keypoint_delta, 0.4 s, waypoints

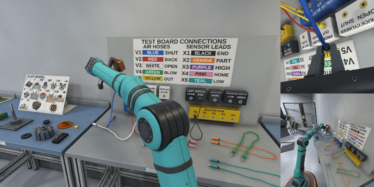R -99 275 994, 61 56 56, -67 0 74, 13. Base. Camera 563, 0 33 95, 100 1 0

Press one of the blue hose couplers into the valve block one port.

R501543502475508521490508499
